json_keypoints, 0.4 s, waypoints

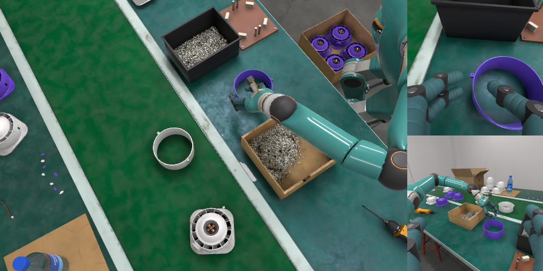R 352 -95 352, 13 99 -10, 99 -14 -1, 126, tips 0 -75 146, 12 74 147, -12 74 147. L 525 320 91, 54 -47 -70, -66 -75 0, 31, tips 0 25 145, 12 -24 147, -12 -24 147. Camera 446 873 1146, 15 -34 -93, -97 -23 -7
{"right": {"points": [336.2, -213.5, 364.5, 280.0, -85.3, 353.4, 424.7, -105.2, 351.3], "thumb": [0.0, -74.9, 145.6], "index": [11.5, 73.6, 146.7], "middle": [-11.5, 73.6, 146.7]}, "left": {"points": [460.8, 376.9, 174.9, 508.3, 300.9, 91.2, 542.2, 339.2, 91.3], "thumb": [0.0, 24.5, 145.1], "index": [11.5, -23.9, 146.8], "middle": [-11.5, -23.5, 146.6]}}

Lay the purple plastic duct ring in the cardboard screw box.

{"right": {"points": [336.7, -213.4, 364.4, 280.4, -85.1, 353.3, 425.2, -105.0, 351.2]}, "left": {"points": [472.4, 370.5, 127.9, 522.1, 297.6, 44.3, 548.7, 326.1, 44.3], "thumb": [0.0, 17.4, 144.6], "index": [11.5, -17.2, 146.3], "middle": [-11.5, -16.9, 146.1]}}
